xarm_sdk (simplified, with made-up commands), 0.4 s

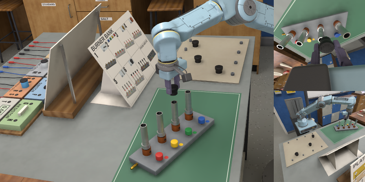R 548 468 189, 0 0 -100, -42 -91 0, 34. Base. Camera 257 1522 860, 31 -80 -52, -95 -30 -11
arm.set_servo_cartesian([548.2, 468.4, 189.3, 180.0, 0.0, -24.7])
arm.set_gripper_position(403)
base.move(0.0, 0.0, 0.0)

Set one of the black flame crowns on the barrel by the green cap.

arm.set_servo_cartesian([545.0, 483.5, 174.2, 180.0, -0.1, -25.1])
arm.set_gripper_position(280)
